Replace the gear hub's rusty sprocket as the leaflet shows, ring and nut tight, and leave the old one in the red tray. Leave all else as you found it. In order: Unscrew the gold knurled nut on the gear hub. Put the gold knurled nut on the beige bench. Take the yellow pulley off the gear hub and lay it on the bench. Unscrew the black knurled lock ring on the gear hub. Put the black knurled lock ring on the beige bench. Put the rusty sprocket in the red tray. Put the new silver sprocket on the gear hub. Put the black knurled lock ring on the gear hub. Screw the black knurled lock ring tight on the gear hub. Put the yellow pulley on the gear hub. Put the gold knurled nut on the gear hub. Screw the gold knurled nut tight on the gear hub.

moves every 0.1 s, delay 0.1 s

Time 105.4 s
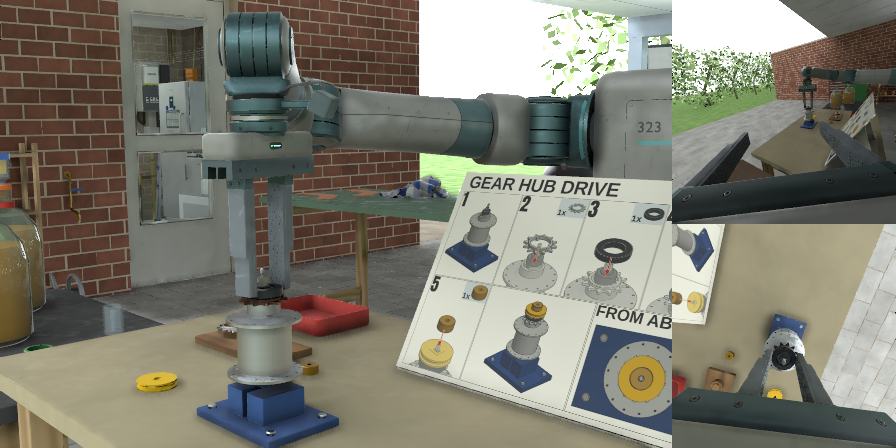C507 R477545462500600500455500411043e488495545 L633508382403510520520496598128e718555430

R501498501500432500500
R501498501500432500500
R501498501500432500500
R500498501500432500500
R500498501500436500500
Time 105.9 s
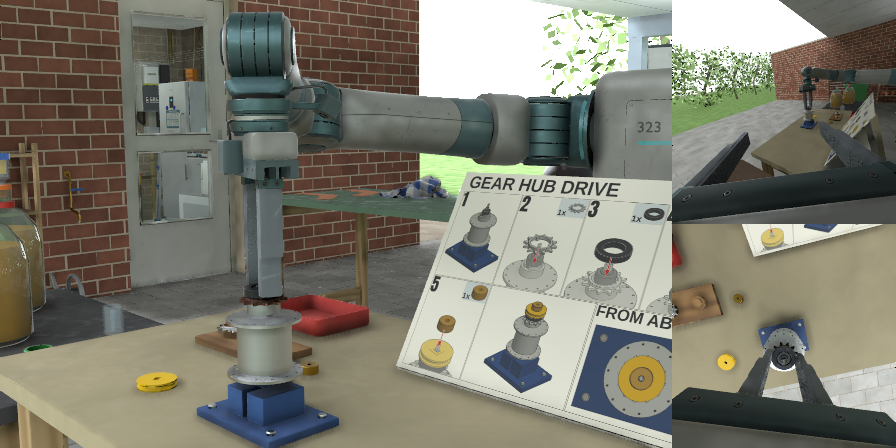C507 R477545462500600500553500415043e488495545 L633508382403510520520496598128e718555430

R500498501500454500500
R501498501500475500514
R501498501500491500511
hold
hold
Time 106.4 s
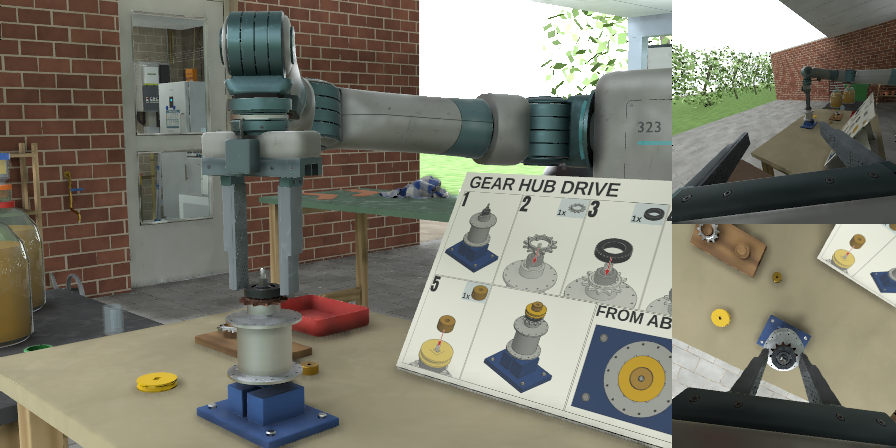C507 R478545462500600500588500453054e488495545 L633508382403510520520496598128e718555430

R500500501500504500500e502497497
R500500501500523500500
R500499501499545500500
R500499500499561500500
R500499501500566500500
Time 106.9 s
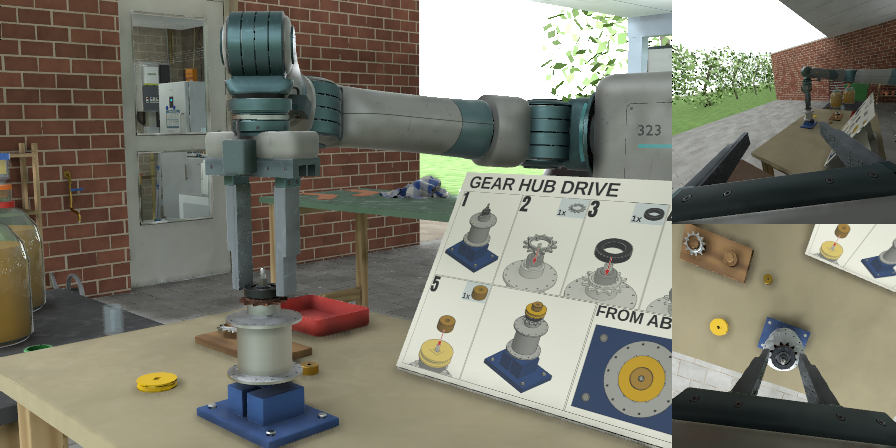C507 R478545461500600500568500427054e488494545 L633508382403510520520496598128e718556430

R500500501500568499500
R500500502500568499500
R500500502500568500500
R500499502500568500500
R500499501500568500500
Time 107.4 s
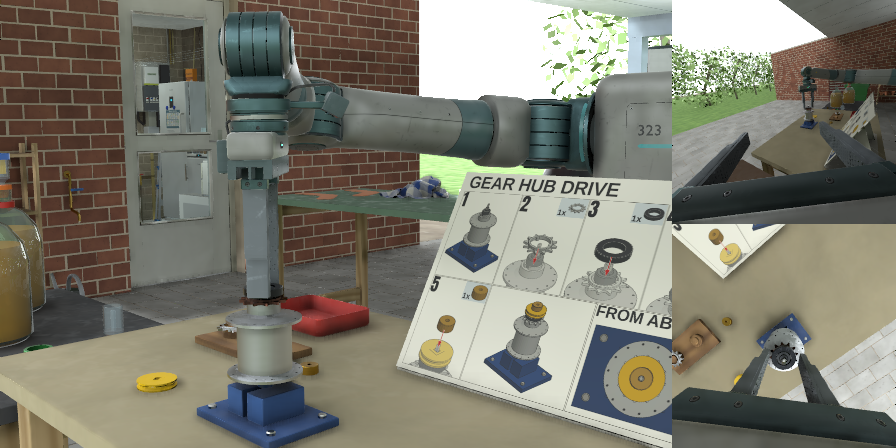C507 R477545462500600500472500404054e488495545 L633508382403510520520496598128e718556430

R500499501499568500500
R500499501500568500500
R501499501500568500500
R501499501500568500500
R501499501500568500500e501498499
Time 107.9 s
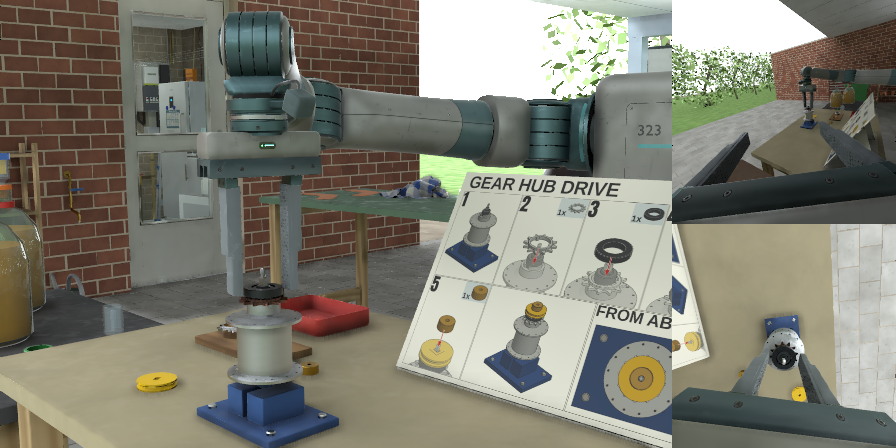C507 R477545462500600500403500475054e488495545 L633508382403510520520496598128e718556430

R500499502499568500500
R500499502499568500500
R500500501500568500500
R500499500500568500500
R500499500500568500500
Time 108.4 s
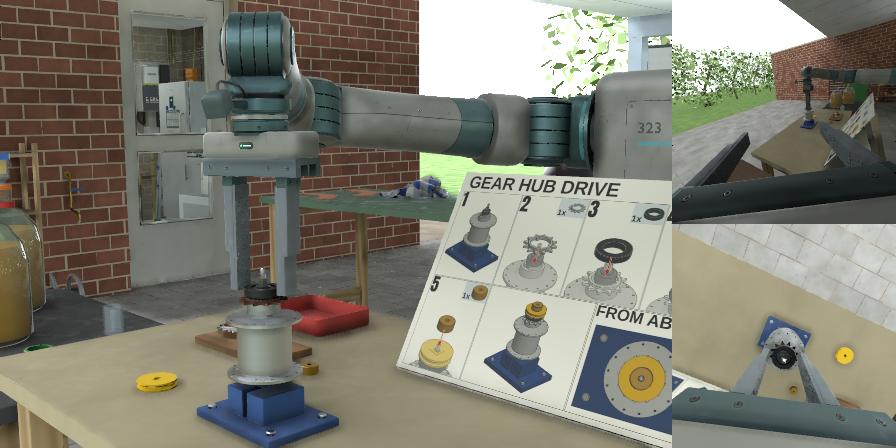C507 R477545462500600500422500563054e488494545 L633508382403510520520496598128e718555430

R500499501500568500500
R500499502500568500500
R500499502500568500500
R500499501500568500500
R501499501500568500500
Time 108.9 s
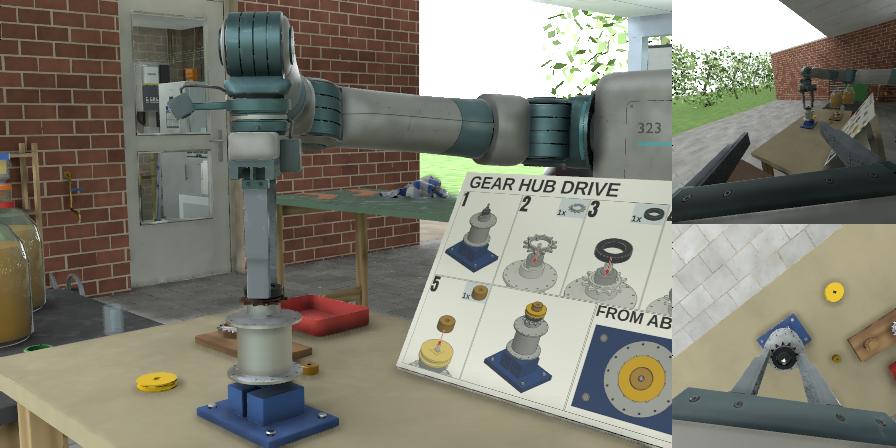C507 R477545462500600500524500597054e488495545 L633508382403510520520496598128e718555430

R501499501500569500500e502497497
R501499501500565500500
R500498501500545500500
R500498501500523500500
hold
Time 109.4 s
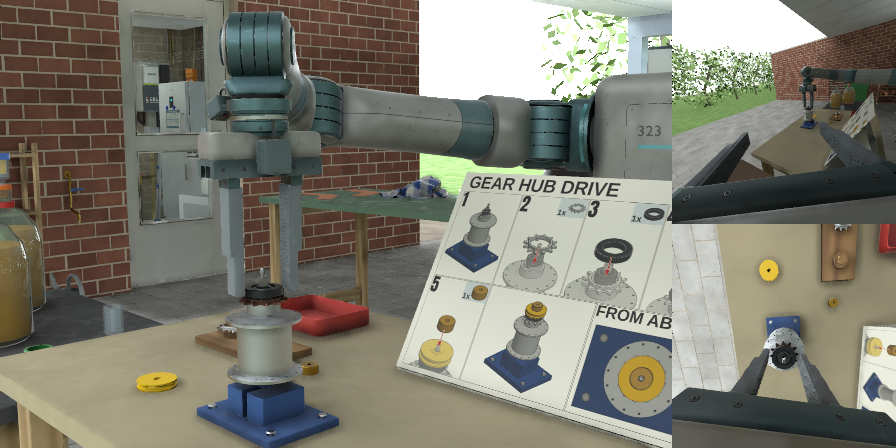C507 R477545461500600500591500542054e488494545 L633508382403510520520496598128e718556430

hold
hold
R500499501499500500460
R500500501499500500460
R500500502500500500460
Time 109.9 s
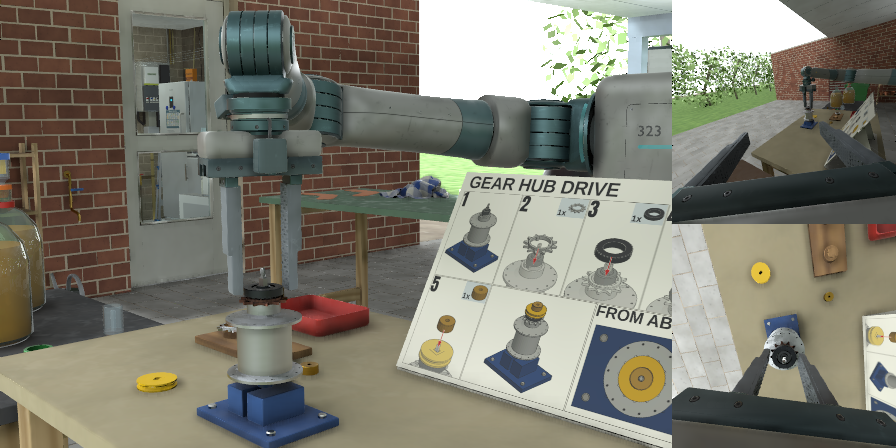C507 R477545461500600499592500539042e488494545 L633508382403510520520496598128e718556430

R500500502500500500490
R500500501500496500490
R500500502500477500490
R500500502500455500500
R500500502500440500500
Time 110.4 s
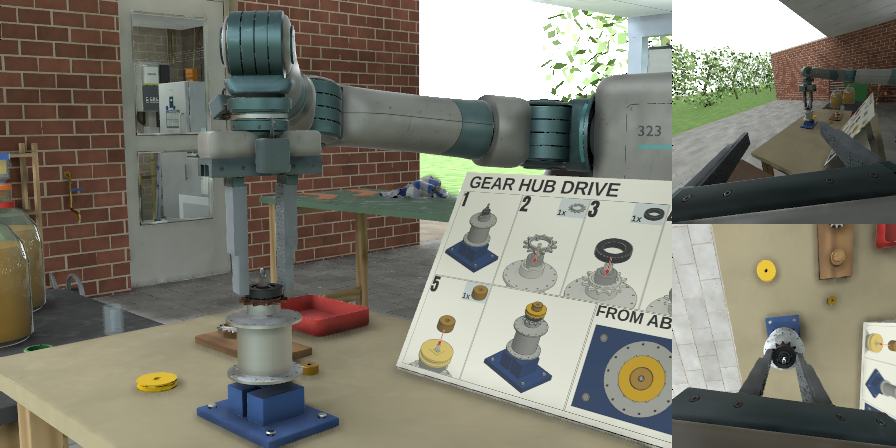C507 R478545462500600499580500560042e488494545 L633508382403510520520496598128e718556430

R500500502500434500500
R500500502500432500500
R500499502500432500500
R500499502500432501500
R500499501500432501500
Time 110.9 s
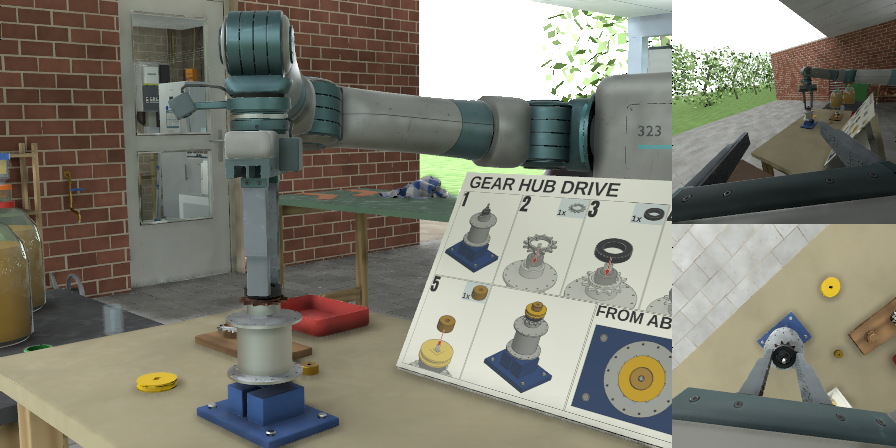C507 R478545462500600500491500600042e488495545 L633508382403510520520496598128e718556430

R500499501500432501500
R500499502500432500500
R500499501500432500500
R500500501500432500500
R500499501500432501500
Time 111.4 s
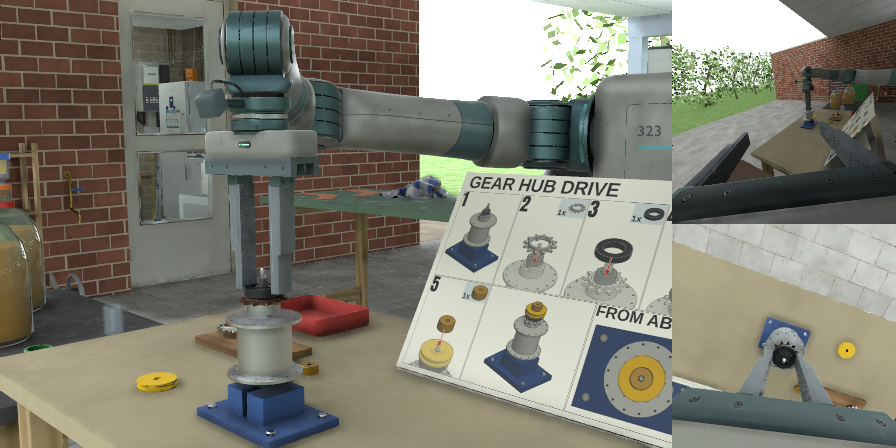C507 R477545462500600500410500544042e488495545 L633508382403510520520496598128e718556430

R500499501500432501500
R500499501500432501500
R500499501500432500500
R500499501499432500500e501497498
R500499501499432500500
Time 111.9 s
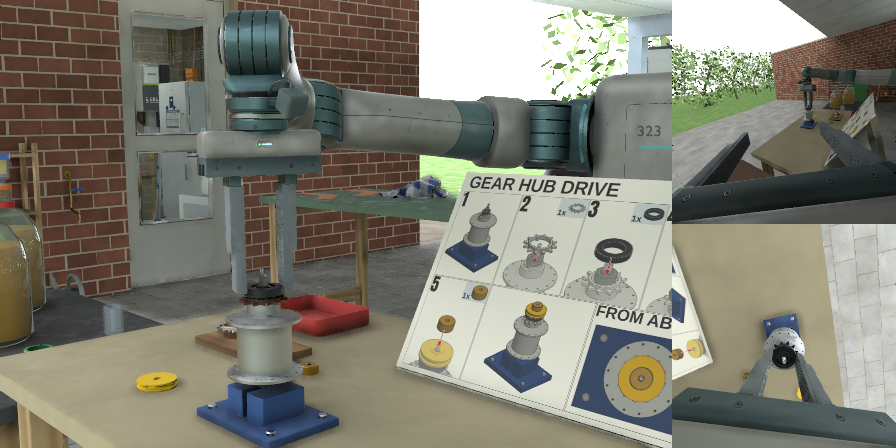C507 R477545462500600500416500445042e488495545 L633508382403510520520496598128e718556430

R500499501499432500500
R501499501500432501500
R501499501499432501500
R501499501499432500500
R501499501500432500500
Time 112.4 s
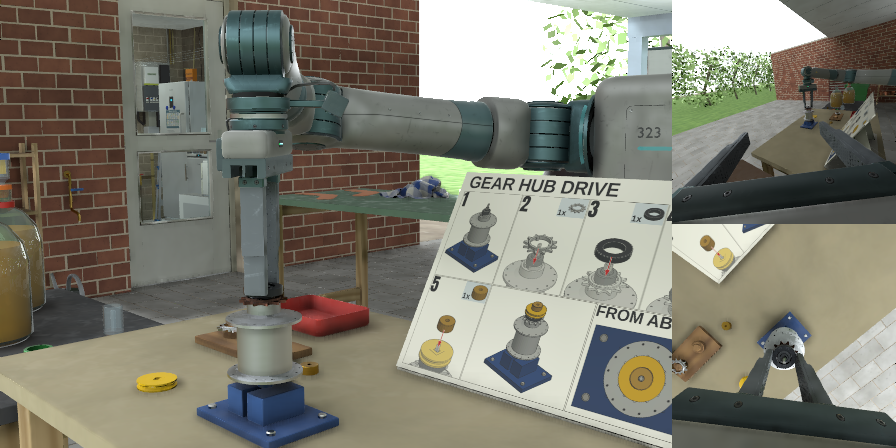C507 R477545462500600500494500400042e488494545 L633508382403510520520496598128e718556430

R501499501500432500500
R501499501500432500500
R501499501500436500500
R501499501500454500500
R500499501500475500515
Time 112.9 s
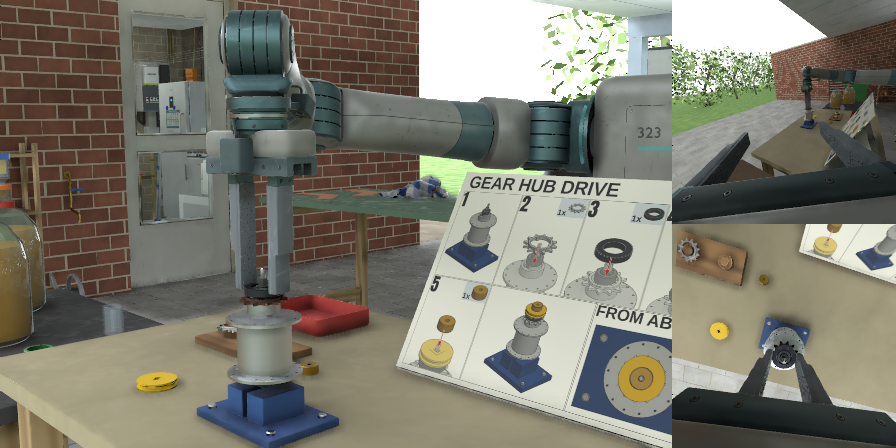C507 R477545461500600500584500446042e488495545 L633508382403510520520496598128e718556430

R500499501500491500512
hold
hold
R500499501500504500500
R501499502500523500500
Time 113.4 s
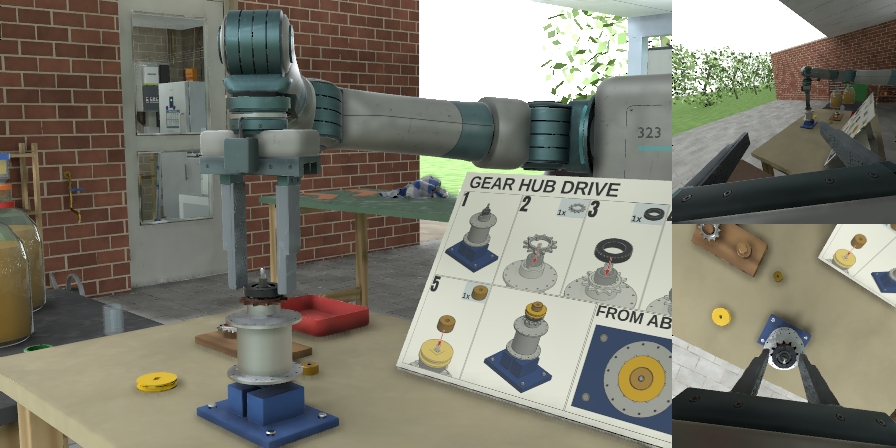C507 R477545461500600500588500452054e488495545 L633508382403510520520496598128e718556430

R501499502500545500500
R501500502500560500500
R500500501500566500500e501498499
R500500501500568499500
R500499501499568499500
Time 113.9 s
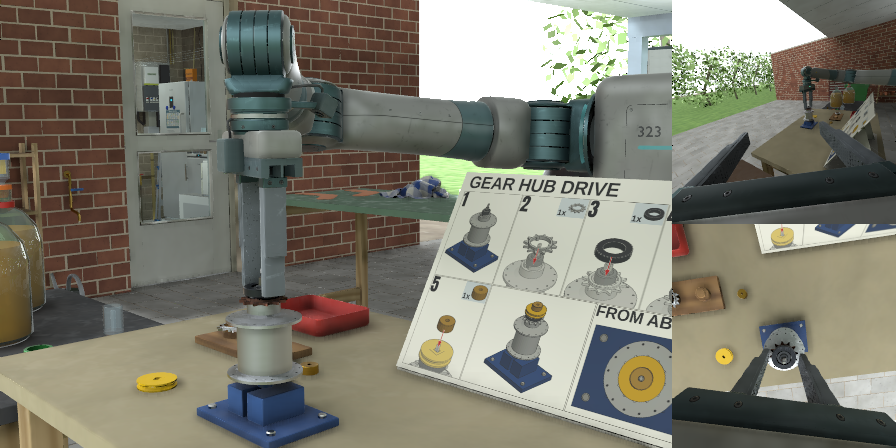C507 R477545461500600500524500403054e488494545 L633508382403510520520496598128e718555430

R500500502499568500500
R500499501500568500500
R501499501500568500500
R501499501500568500500
R501499501500568500500
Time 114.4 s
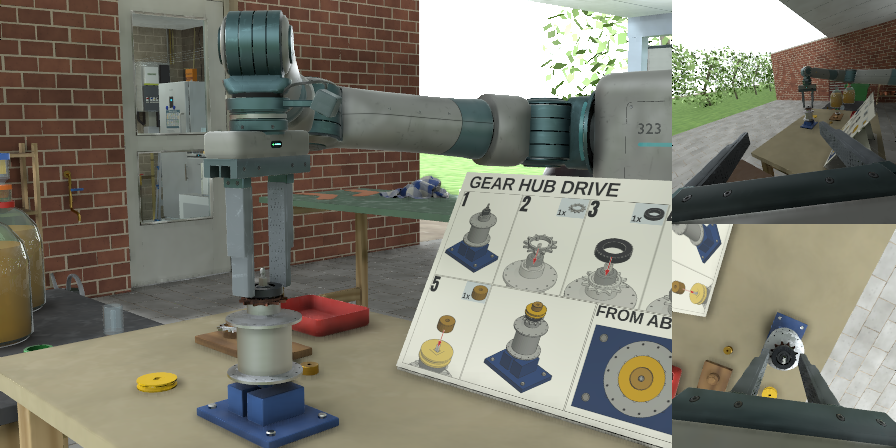C507 R477545462500600500436500423054e488495545 L633508382403510520520496598128e718555430

R500499502500568500500
R500499502499568500500
R500499502499568500500
R500499501500568500500e502497498
R500499501500568500500
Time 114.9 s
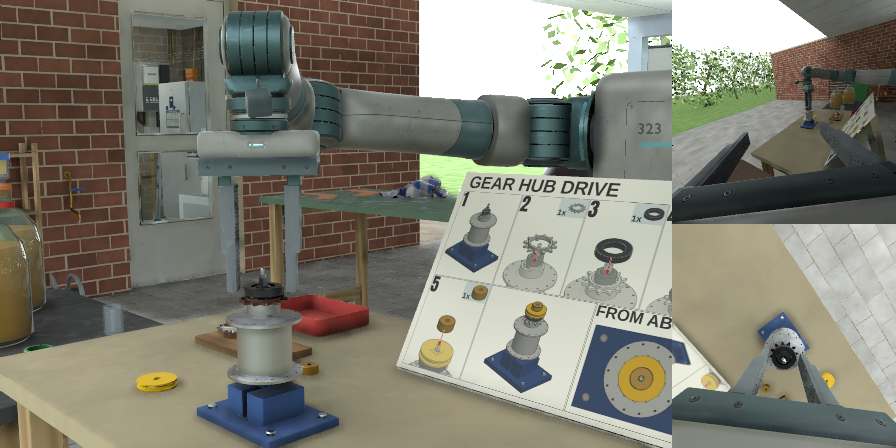C507 R477545462500600500401500516054e488495545 L633508382403510520520496598128e718555430

R501499500500568500500
R501499501500568500500
R501499501500568500500
R501499502500569500500
R500499501500569500500
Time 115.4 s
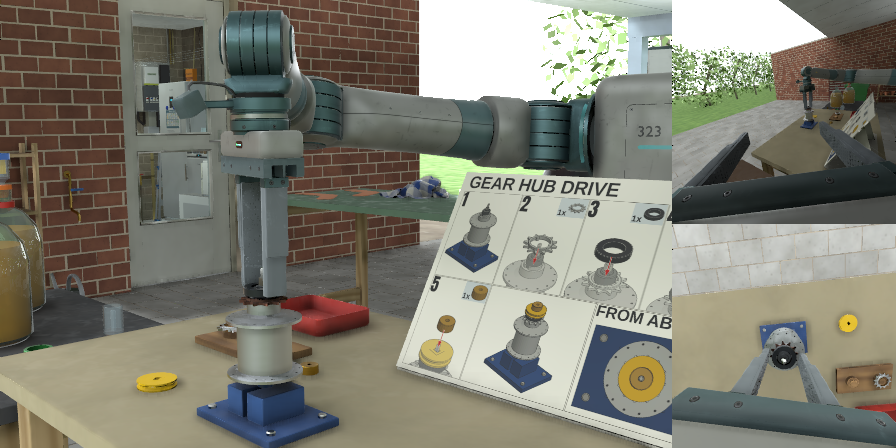C507 R477545462500600500473500596054e488494545 L633508382403510520520496598128e718556430

R500499501499568500500
R500499501500568500500
R500499501500568500500
R500500501500568500500
R500500501500564500500
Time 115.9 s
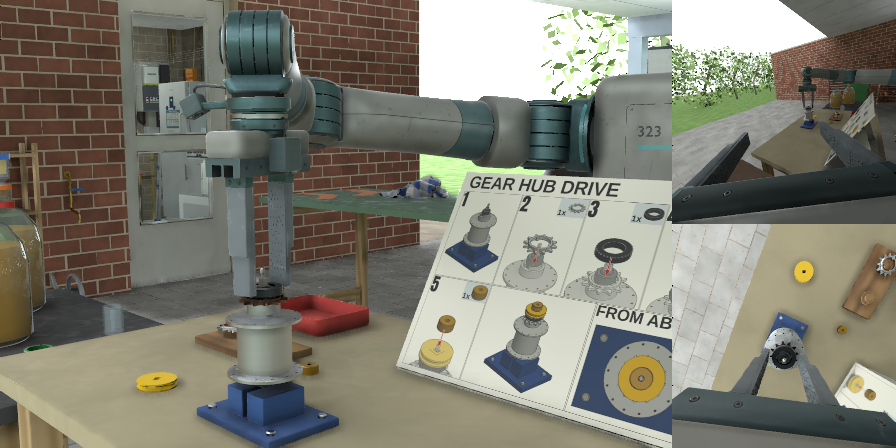C507 R477545462500600500569500572054e488494545 L633508382403510520520496598128e718556430

R501500501500545500500
R501499501500523500500
hold
hold
hold
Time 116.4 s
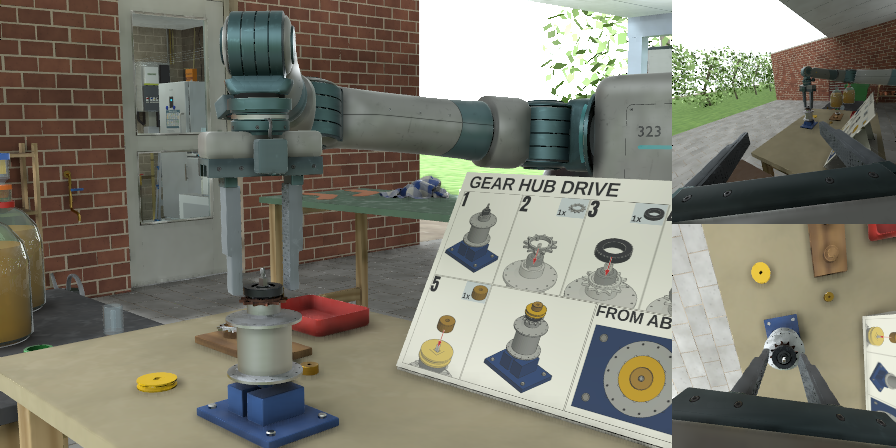C507 R477545461500600500592500539054e488495545 L633508382403510520520496598128e718556430

R500499502500500500460
R500499502500500500460
R500499501500500500460
R500499501500500500490
R500499501500496500490
R500499501500478500490
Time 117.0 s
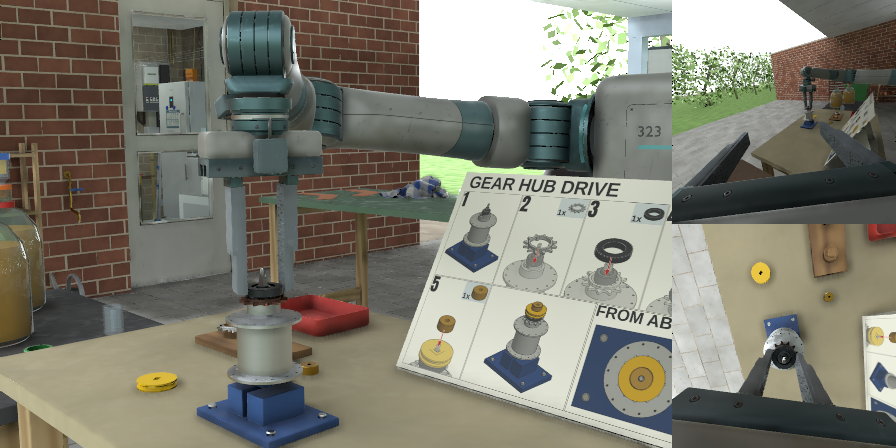C507 R477545461500600500592500540042e488495545 L633508382403510520520496598128e718556430

R501499502500457500500
R501499502500442500500
R501499502500437500500e501497499
R501499502500435500500
R500499502500435500500
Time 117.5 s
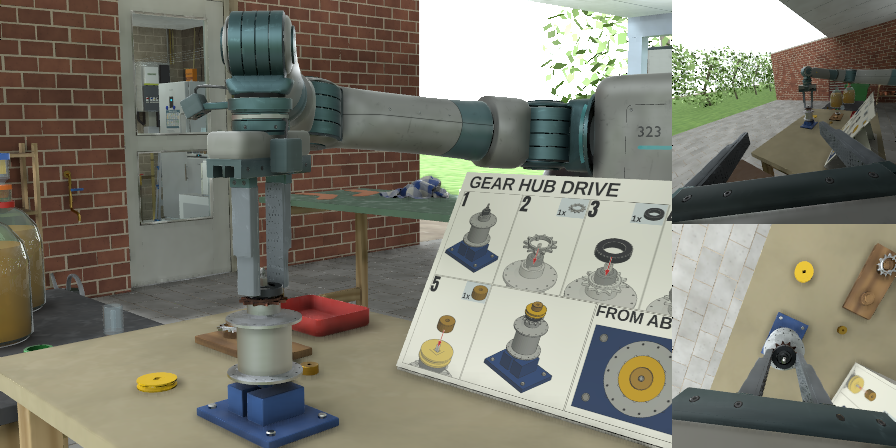C507 R478545462500600500544500590042e488494545 L633508382403510520520496598128e718556430

R500499502500435500500
R500499502500435500500
R500499502500434500500
R501499502500434500500
R501499502500435500500
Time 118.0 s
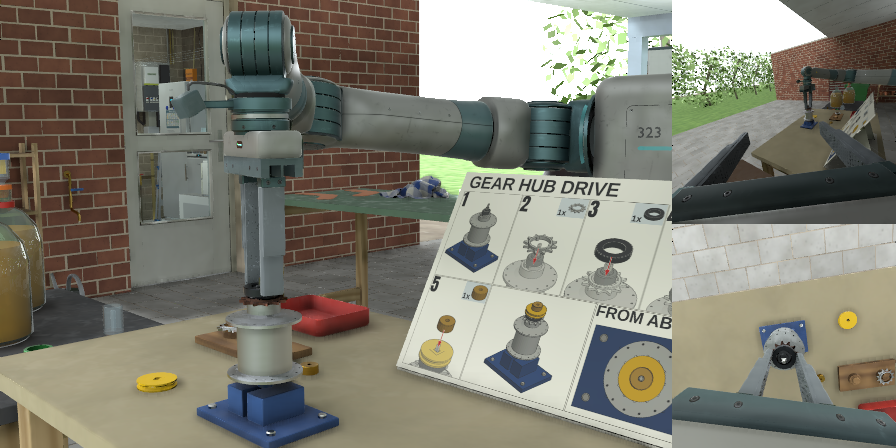C507 R477545462500600500441500580042e488494545 L633508382403510520520496598128e718556430

R501499502500435500500
R501499501500435500500
R501499501500434500500
R501499501500434500500
R501499501500434500500
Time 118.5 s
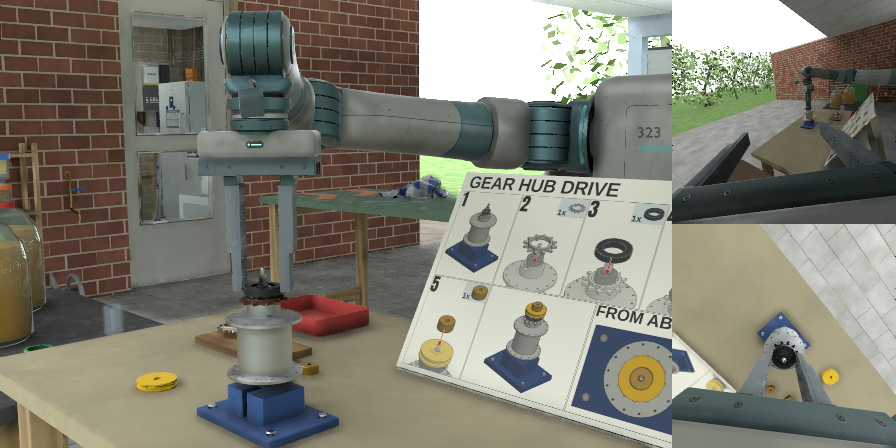C507 R477545462500600500400500494042e488495546 L633508382403510520520496598128e718556430

R501499501500435500500
R501499501500435500500
R501498501500435500500
R501498501500435500500e502496497
R501498501500435500500
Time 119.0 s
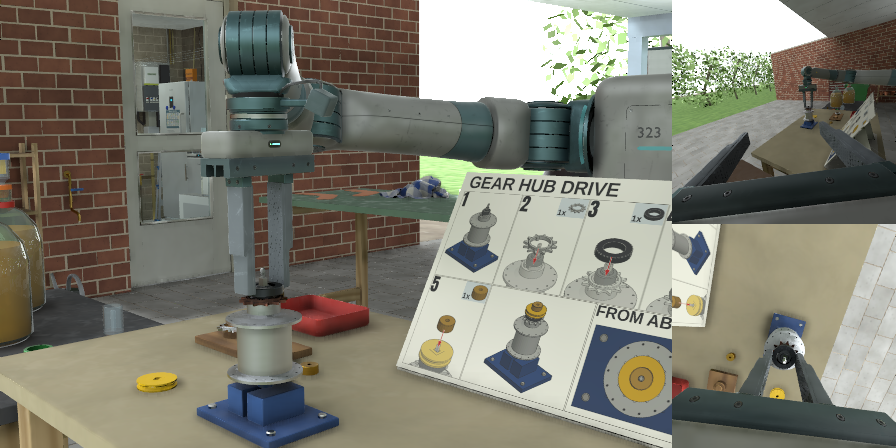C507 R477545462500600500450500413042e488495545 L633508382403510520520496598128e718556430

R501498502500438500500
R501498502500455500500
R501498502500475500500
R501497502
R501496502
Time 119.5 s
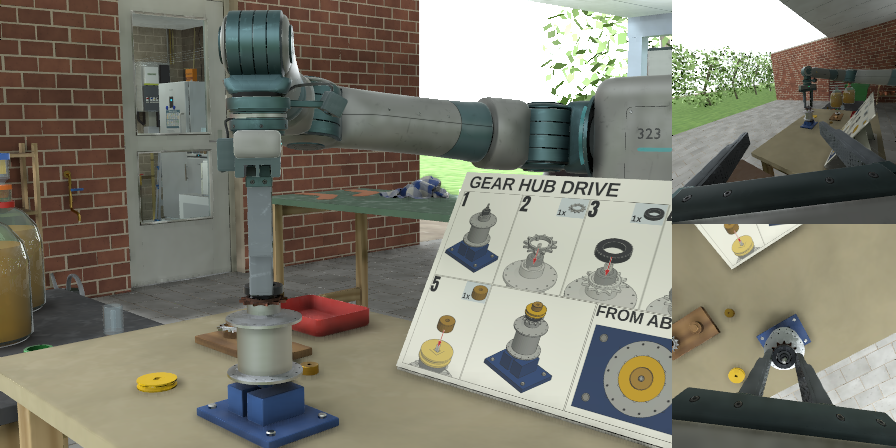C507 R477545462500600500509500400042e488494546 L633508382403510520520496598128e718556429

R501494502
R502492502
R501490501
R501487501
R500484501
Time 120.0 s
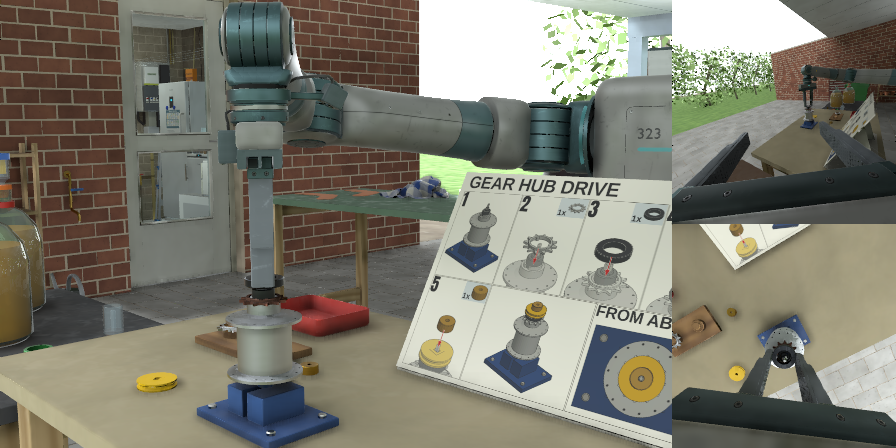C507 R477542462500600500509500400042e488493545 L633508382403510520520496598128e718556429

R500482501
R500482501
R500484501
R501490502
hold
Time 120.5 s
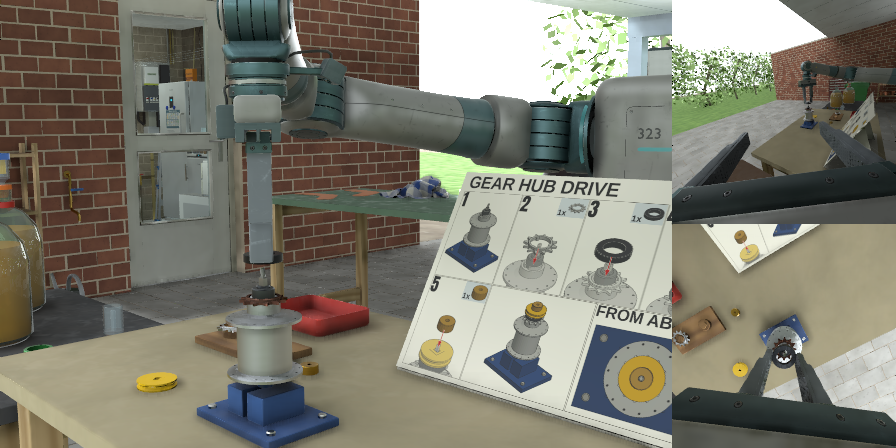C507 R477535462500600500508500400042e489489544 L633508382403510520520496598128e718556429

R500498501
R500498501
hold
R500498502e500497499 Le499496502
R497498509500502500500
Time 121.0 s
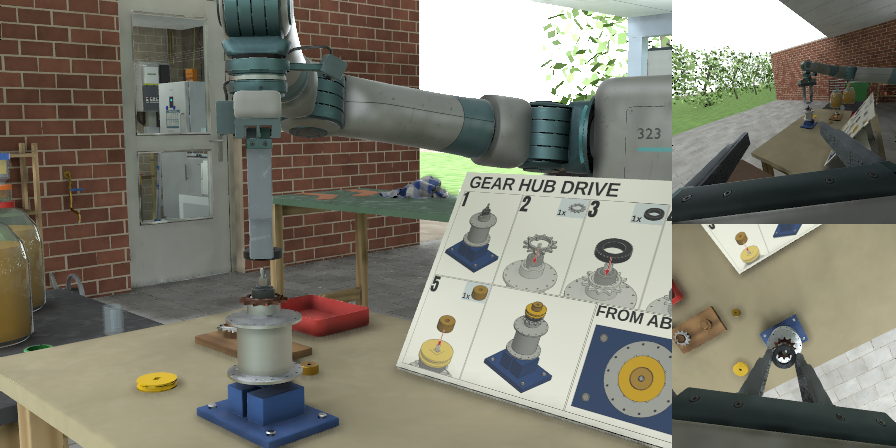C507 R477535462500600500508500400042e489489544 L633508382403510520520496598128e718556430

R493497519500505500500
R485496534500511500500
R479494546500517499500e488494540
R474493555500522499500e488492549
R472495559500523499500e489495551
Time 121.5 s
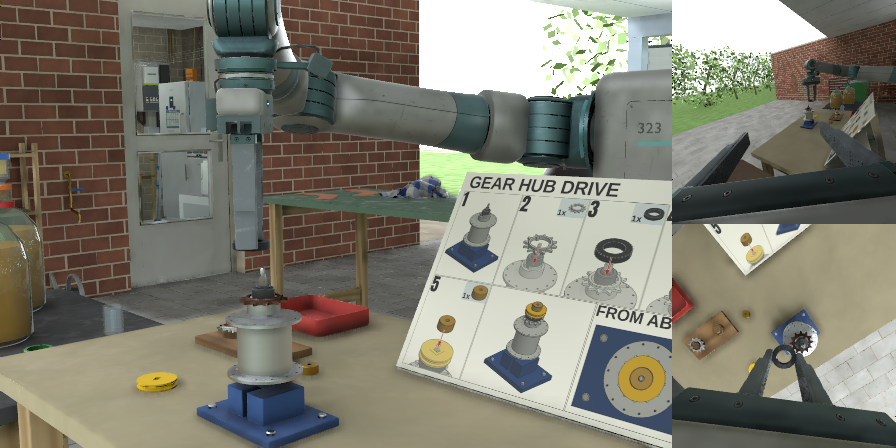C507 R470533476500600500490500400042e485487558 L633508382403510520520496598128e718555430

R473502560500524500500
R474511557500523500500
R478527551501523500500
R483540542501523499500
R488551529501524500500
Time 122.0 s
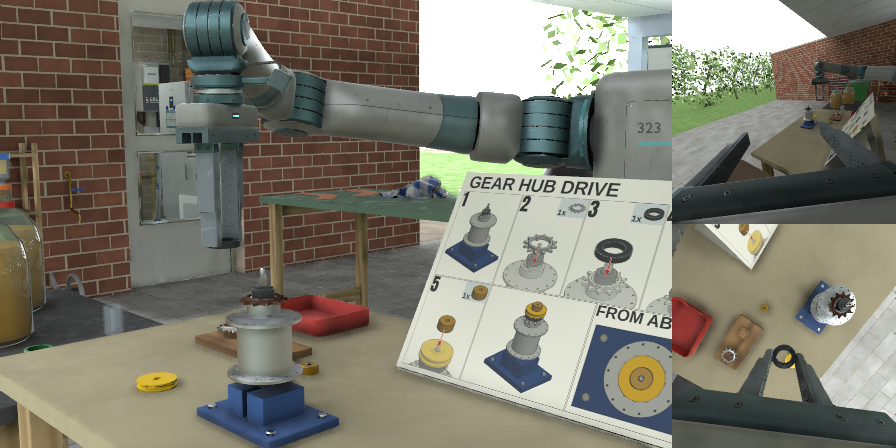C507 R460539498500600500459500409042e481490577 L633508382403510520520496598128e718555430

R493557519500524500500
R497561510500523500500
R499563505500523500500
R501559502500523500500
R501553501499523500500
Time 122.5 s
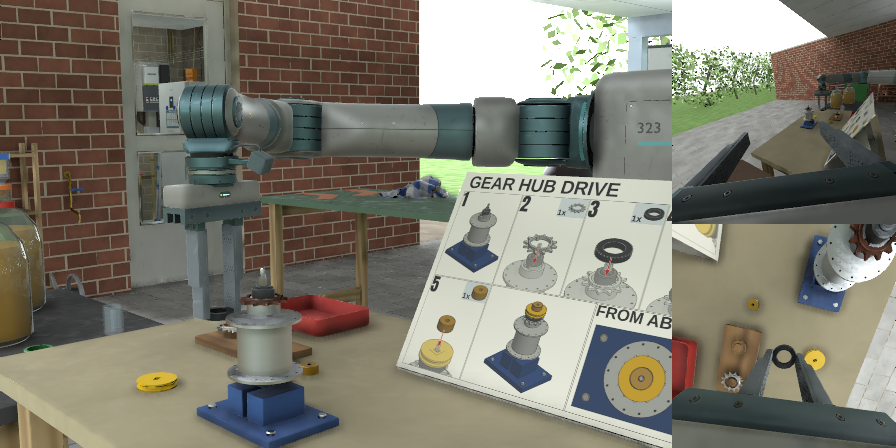C507 R457568504500600501427501432042e480502586 L633508382403510520520496598128e718555430

R501541501499520500500
R501531501499516500500
R501520500500510501500
R500513500
R500507500
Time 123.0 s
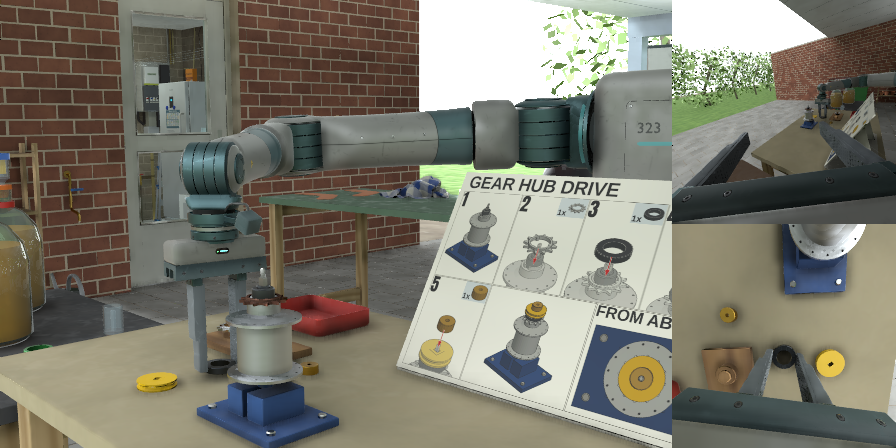C507 R458581504500600500414500449042e481507587 L633508382403510520520496598128e718555430

hold
R501500501
hold
hold
R501500501500500500520
hold
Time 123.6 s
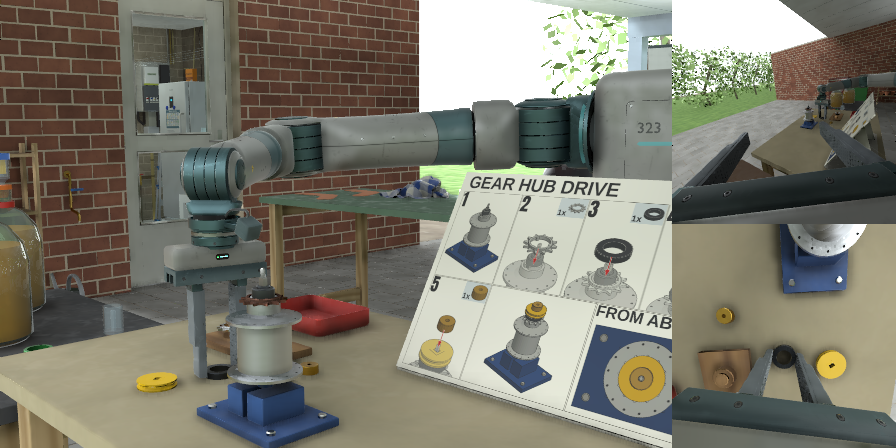C507 R457582504500600500414500449057e481508586 L633508382403510520520496598128e718555430

hold
hold
R501493501
R500484501499501500500
R500470501498504500500
R500456500497510501500
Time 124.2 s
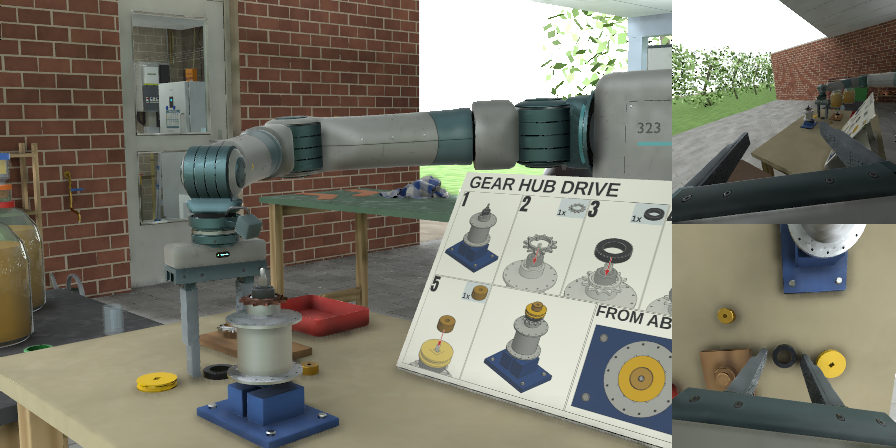C507 R457581504500600500414500450062e481507587 L633508382403510520520496598128e718555430

R501445498496515502500
R501439497495519503500
R501436497494521503505
R501435496493522502500e501479503
R504436492493522502500e501477497
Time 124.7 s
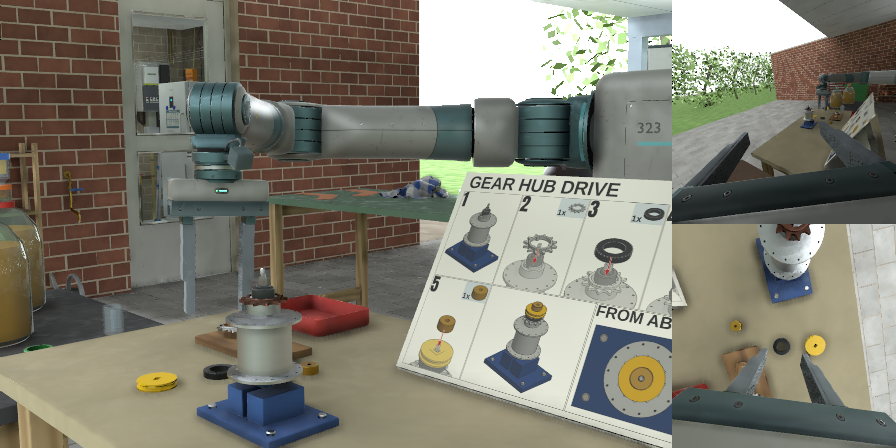C507 R457555503496600493404494473067e481499591 L633508382403510520520496598128e718555430

R509439484493522501500
R516448472493522501500
R521460459492522500500
R526474450492522500503
R529487444492522500500
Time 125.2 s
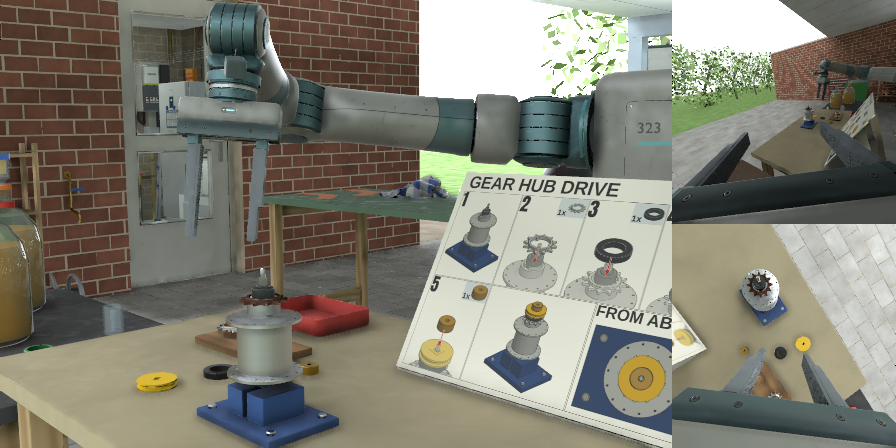C507 R463533492490598484401491508067e481491582 L633508382403510520520496598128e718555430

R530496443491522500500
R528501445491521499500e505496460
R525503451490521499500e505498465
R520504458490521499500
R515507469491518498505
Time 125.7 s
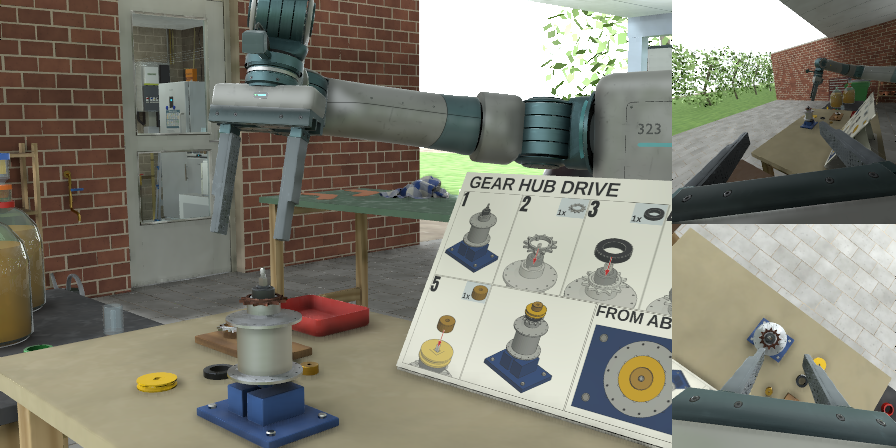C507 R474532468484596476409495541070e483489566 L633508382403510520520496598128e718555430

R508509482493513498500
R503508493496507499500
R501505499498503500497
hold
hold
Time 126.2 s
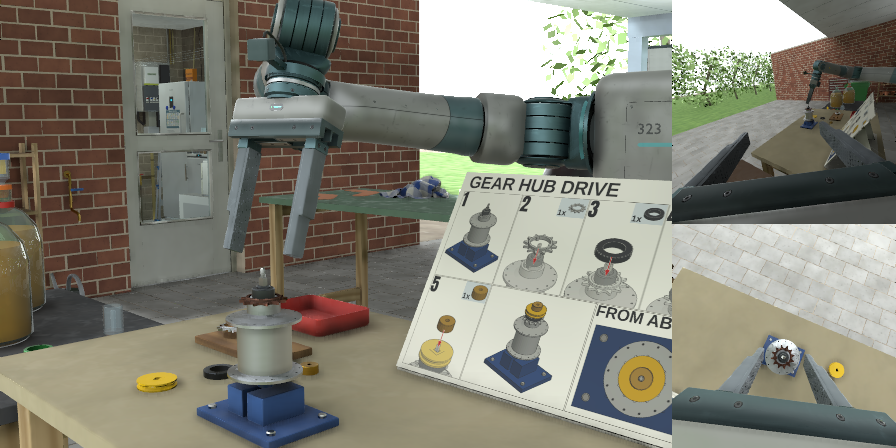C507 R477535461482594471416500555072e483491563 L633508382403510520520496598128e718555430

hold
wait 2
R500508501
R500517501
R500525502
R499526502
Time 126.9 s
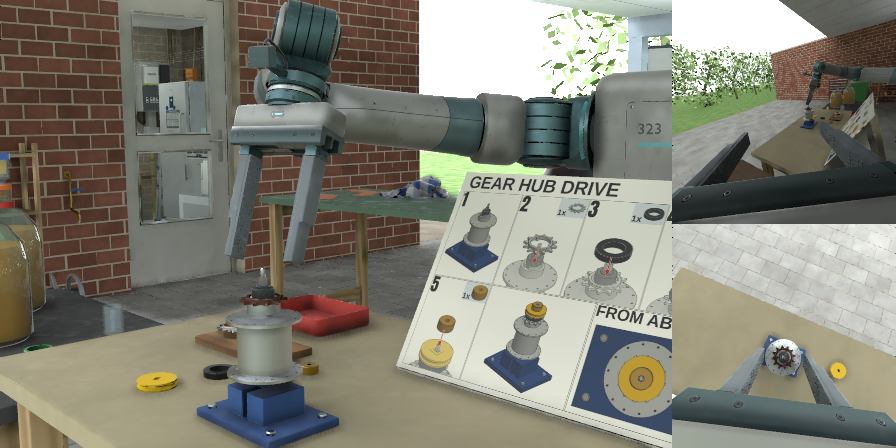C507 R477539461482594471416500555072e483494564 L633508382403510520520496598128e718555430

R499523502
R500517502
R501511501
R501507501
hold
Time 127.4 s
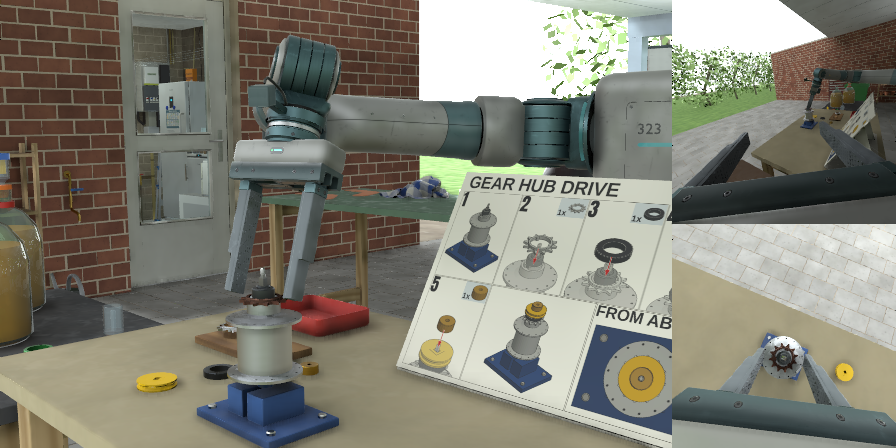C507 R477547462482594471416500555072e482497565 L633508382403510520520496598128e718555430

hold
hold
R500499501500500500460
R500499501500500500460
R500499501500500500460
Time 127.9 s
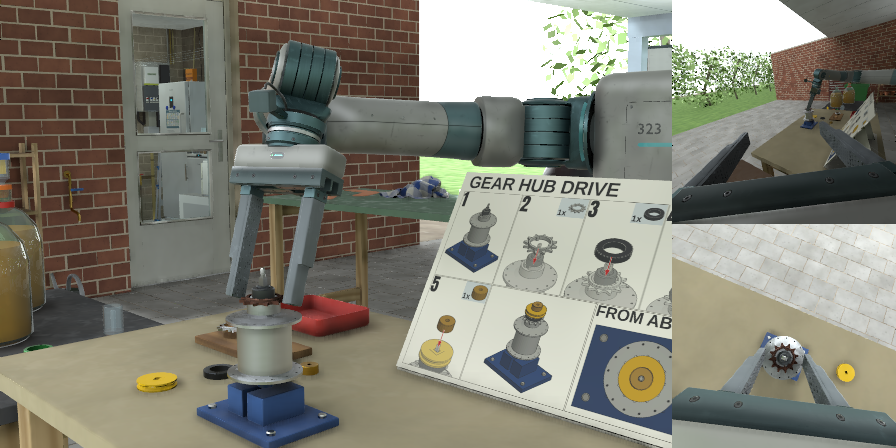C507 R477548462482594471416500555051e482497565 L633508382403510520520496598128e718555430

R501499501500500500490
R500498501500500500490
R500496501500500500490
R500494501
R500492501
R500490500
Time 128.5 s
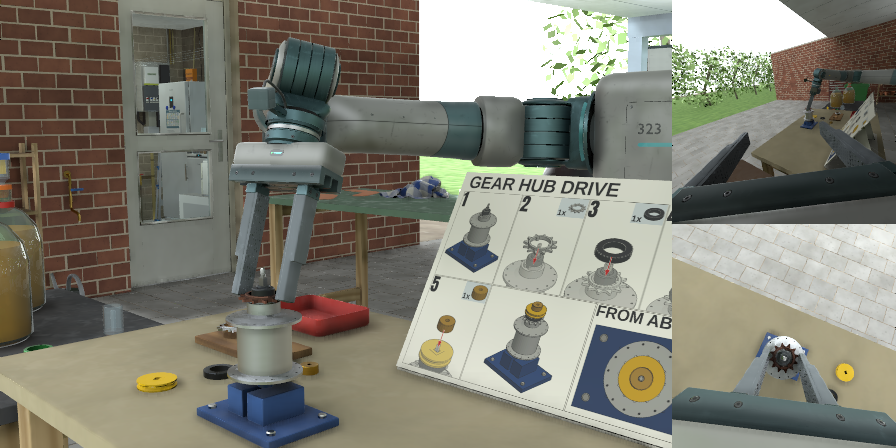C507 R477547462482594472416500555051e482497565 L633508382403510520520496598128e718555430

R499488500
R500485500
R500481501
R501479501
R501478502
